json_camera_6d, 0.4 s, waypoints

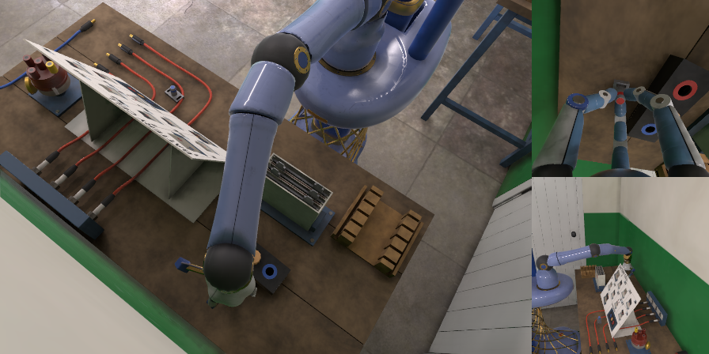R -72 230 764, -7 41 91, 71 -62 33, 10, tips 0 -14 146, 12 7 146, -10 5 146. Base. Camera 1629, 7 -41 -91
{"arm": {"position": [-0.072, 0.230, 0.764], "rotation": [-0.697, -0.674, 0.245, 0.713, -0.618, 0.331], "gripper": 0.010, "thumb": [0.000, -0.014, 0.146], "index": [0.012, 0.007, 0.146], "middle": [-0.010, 0.005, 0.146]}, "base": [0.000, 0.000, 0.000]}

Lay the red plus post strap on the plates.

{"arm": {"position": [-0.071, 0.227, 0.757], "rotation": [-0.697, -0.674, 0.245, 0.713, -0.618, 0.331], "gripper": 0.000, "thumb": [0.000, 0.001, 0.138], "index": [-0.007, -0.005, 0.134], "middle": [0.009, -0.006, 0.133]}, "base": [0.000, 0.000, 0.000]}
